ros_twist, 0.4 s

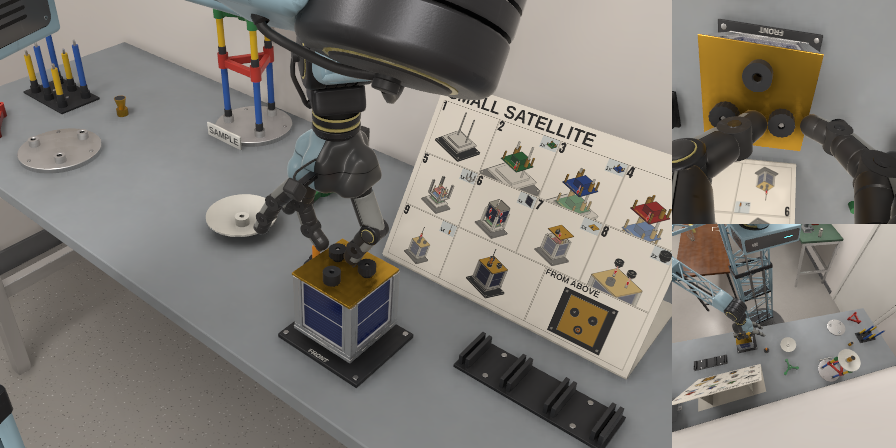R 411 -290 152, 0 0 -100, 21 98 0, 30, tips 0 -28 176, 30 108 169, 0 25 178, -30 108 169. Base. Camera -328 -623 774, 74 33 -59, 41 -91 0

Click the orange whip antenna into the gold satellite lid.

twist: {linear: {x: 0.049, y: 0.038, z: 0.114}, angular: {x: 0.01, y: 0.02, z: 0.77}}
gripper: {position: 0.021}
thumb: {thumb_x: 0.000, thumb_y: 0.006, thumb_z: 0.001}
index: {index_x: 0.000, index_y: 0.037, index_z: -0.027}
middle: {middle_x: 0.000, middle_y: -0.005, middle_z: 0.000}
ring: {ring_x: 0.000, ring_y: 0.037, ring_z: -0.030}
cmd_vel: {linear: {x: 0.000, y: 0.000}, angular: {z: 0.000}}
